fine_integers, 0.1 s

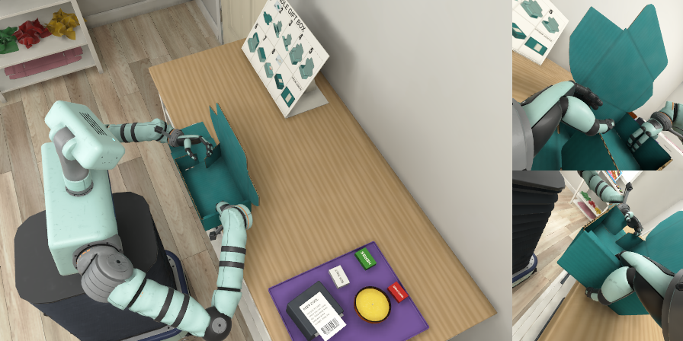R 421 -54 864, 0 0 -100, -8 100 0, 17, tips 13 26 103, 20 55 105, 4 56 104. L 406 172 926, 12 -99 -1, -99 -11 -11, 32, tips 17 -19 104, 18 -62 105, 5 -64 105. Base. Camera 313 -709 2202, 17 51 -84, 95 -30 1
42108,-5448,86434,1229,-31391,1,1694,1295,2592,10312,1979,5497,10483,378,5595,10414,40565,17152,92616,12526,-12456,13693,3185,1730,-1864,10413,1752,-6240,10520,514,-6377,10514,0,0,0

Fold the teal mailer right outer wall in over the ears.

42424,-6367,86595,1229,-31373,393,3513,1295,1292,10412,1779,6497,10483,377,6495,10514,40611,17149,92184,12508,-12360,13711,3454,1280,-1638,10426,1749,-6257,10521,353,-6285,10501,8,-16,2
